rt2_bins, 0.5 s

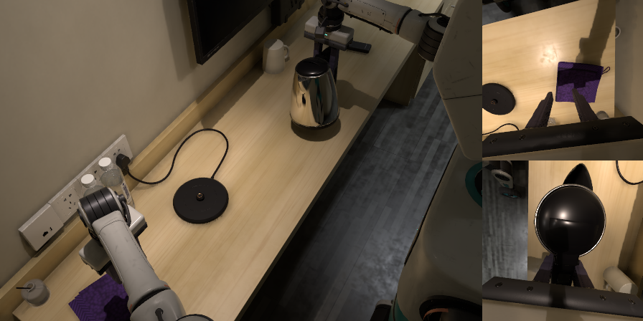R 562 -536 900, 2 -1 -100, 100 -4 2, 36. L 649 252 879, 13 -4 -99, 5 100 -3, 49. Camera 151 481 1739, 39 -53 -75, -84 -54 -5

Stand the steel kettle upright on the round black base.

0 140 186 133 127 109 67 204 128 128 128 128 128 128 157
